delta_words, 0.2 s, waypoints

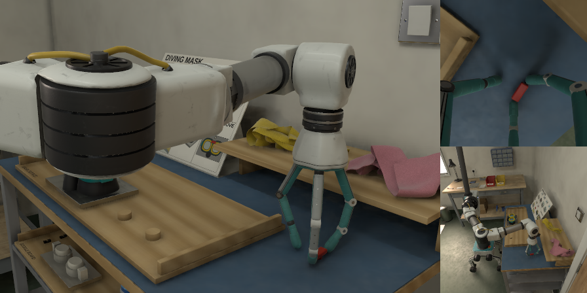R 155 366 662, 0 100 0, 75 0 -67, 44, tips 0 -28 200, 25 14 199, -24 14 200. Base. Camera 380, 0 28 96, 100 -1 0

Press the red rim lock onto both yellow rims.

R down 1 tipaway 0 close 6t500504499i495497499m505497499 B500500500
